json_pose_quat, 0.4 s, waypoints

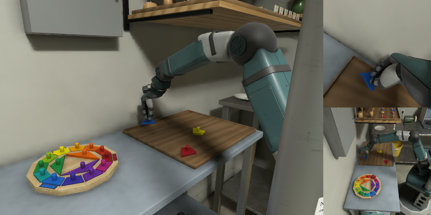R 643 236 72, -1 -1 -100, 94 35 -2, 5, tips 15 35 124, 23 53 125, 6 58 126. Base. Camera -216 356 367, 94 -20 -28, -20 -98 1
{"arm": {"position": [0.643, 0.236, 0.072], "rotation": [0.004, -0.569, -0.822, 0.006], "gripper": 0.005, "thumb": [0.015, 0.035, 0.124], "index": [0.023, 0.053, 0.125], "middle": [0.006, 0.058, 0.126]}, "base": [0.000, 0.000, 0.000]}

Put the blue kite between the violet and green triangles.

{"arm": {"position": [0.532, 0.351, 0.075], "rotation": [0.008, -0.467, -0.884, -0.001], "gripper": 0.000, "thumb": [0.015, 0.038, 0.123], "index": [0.023, 0.052, 0.125], "middle": [0.006, 0.055, 0.125]}}
